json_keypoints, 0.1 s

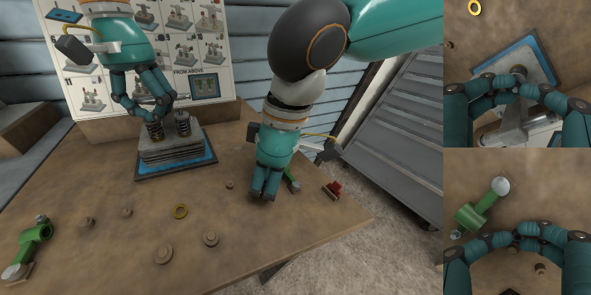R 339 -160 1, 0 -1 -100, -77 64 0, 6, tips 0 -14 130, 12 9 131, -12 10 131. L 474 31 110, -8 -6 -100, 55 83 -9, 4, tips 0 11 129, 12 -10 130, -12 -9 130. Base. Head -17 40. Camera 189 -25 251, 73 -23 -64, -29 -96 0
{"right": {"points": [338.9, -159.5, 121.0, 348.9, -168.5, 1.0, 328.7, -151.7, 1.0], "thumb": [0.0, -14.2, 129.6], "index": [11.5, 8.5, 130.7], "middle": [-11.5, 9.9, 130.8]}, "left": {"points": [483.8, 37.5, 229.8, 480.7, 40.8, 109.3, 467.7, 20.9, 111.5], "thumb": [0.0, 11.3, 129.2], "index": [11.5, -10.2, 130.4], "middle": [-11.5, -9.0, 130.2]}, "base": [0.0, 0.0, 0.000], "head": [-0.298, 0.696]}

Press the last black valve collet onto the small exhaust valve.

{"right": {"points": [339.7, -158.6, 129.9, 347.2, -165.7, 9.9, 331.8, -152.9, 9.9], "thumb": [0.0, -7.6, 126.0], "index": [11.5, 5.2, 128.2], "middle": [-11.5, 5.0, 128.1]}, "left": {"points": [483.9, 37.5, 227.2, 479.5, 39.2, 106.8, 468.6, 22.5, 108.7], "thumb": [0.0, 6.8, 127.8], "index": [11.5, -3.4, 126.6], "middle": [-11.5, -4.4, 127.8]}, "base": [0.1, 0.0, 0.000], "head": [-0.296, 0.696]}
